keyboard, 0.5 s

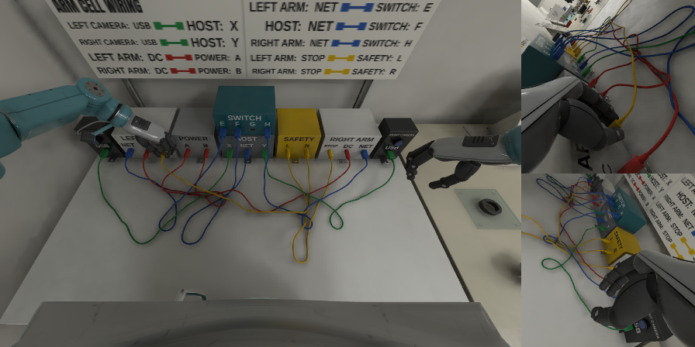R 358 375 247, 0 100 0, -76 0 65, 28, tips 15 25 124, 24 68 125, 6 69 125. L -307 496 421, 0 100 5, -100 0 4, 11, tips 17 -32 124, 22 -58 125, 9 -58 125. Base. Head 0 55. Camera 547, 0 82 57, 100 0 0

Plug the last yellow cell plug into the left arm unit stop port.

L> a20 r63 s66 k1 q14 z17 thumb -2 8 1 index 1 -9 0 middle -1 -10 0
